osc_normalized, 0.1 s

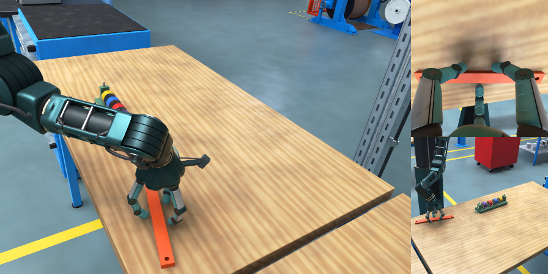R 264 -377 19, 0 0 -100, -94 -35 0, 55, tips 0 -36 152, 31 18 153, -31 18 153. Base. Camera -137 -728 551, 72 45 -54, 56 -82 6

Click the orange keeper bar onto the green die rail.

[0.000, -0.001, -0.007, 0.000, 0.000, 0.000, 0.27, 0.000, 0.000, 0.000, 0.000, 0.000, 0.000, 0.000, 0.000, 0.000, 0.000, 0.000, 0.000]
